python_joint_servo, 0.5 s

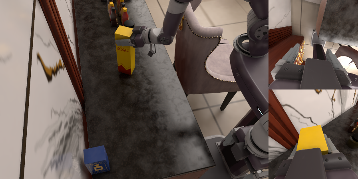R joints 29 33 47 92 4 -61 -1, 522 -461 226, 79 -51 -34, -54 -84 0, 64. L joints 2 2 9 133 0 35 -2, 318 198 322, 0 0 -100, 0 -100 0, 94. Torso joints 900. Camera 631 308 914, -12 -56 -82, -98 22 0
right.servo_j([0.506, 0.575, 0.814, 1.598, 0.074, -1.069, -0.012])
right.gripper.move(0.064)
left.servo_j([0.041, 0.042, 0.151, 2.330, 0.000, 0.619, -0.043])
left.gripper.move(0.094)
torso.move(0.900)

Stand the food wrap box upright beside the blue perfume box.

right.servo_j([0.480, 0.516, 0.801, 1.638, 0.103, -1.039, -0.020])
right.gripper.move(0.058)
left.servo_j([0.042, 0.041, 0.151, 2.331, 0.000, 0.618, -0.044])
